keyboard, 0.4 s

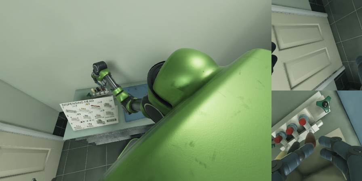R -309 662 519, 6 100 -3, 97 -6 -25, 9, tips 0 -14 145, 12 11 146, -12 12 146. L -570 809 -163, -65 71 28, 65 71 -27, 126, tips 0 75 145, 12 -74 147, -12 -74 147. Base. Head -52 55. Camera 919, 0 82 57, 100 0 0

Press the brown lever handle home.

R> a1 f2 s2 x1 thumb 0 -4 2 index 0 4 2 middle 0 3 2
